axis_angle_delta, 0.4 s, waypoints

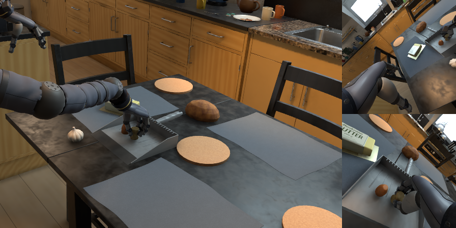R 735 -158 34, 0 0 -100, 100 -3 0, 12, tips 15 33 124, 21 60 125, 4 59 125, -12 55 121, -27 57 109. L 515 209 278, 0 0 -100, -100 0 0, 96, tips 15 12 123, 21 -106 124, 4 -106 125, -13 -107 122, -28 -104 102. Camera 2 -1148 711, 61 66 -44, 76 -65 7

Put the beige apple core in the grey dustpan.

right position: 0.0 0.0 -0.1; rotation: -0.43 -0.90 0.08 0.2; gripper: 2.0; thumb: 0.0 -0.5 0.0; index: 0.0 0.5 0.0; middle: 0.0 0.5 0.0; ring: 0.0 0.5 0.0; little: 0.0 0.5 0.0
left position: 0.0 0.1 0.0; rotation: -0.04 0.95 0.30 0.1
